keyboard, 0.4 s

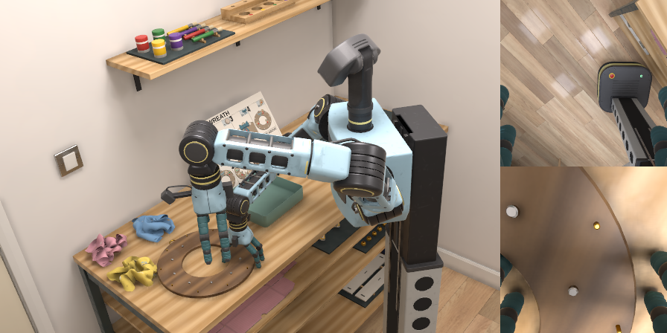R -151 1226 1409, -1 100 0, 95 0 -32, 106, tips 18 -63 130, 19 60 131, -19 60 131, -19 -60 131. L -146 718 902, 0 100 0, -10 0 100, 112, tips 19 66 131, 19 -66 131, -19 -66 131, -19 66 131. Base. Camera 1242, -5 53 85, 99 10 0

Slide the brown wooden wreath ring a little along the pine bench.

R> a2 s5 x5 thumb 0 3 1
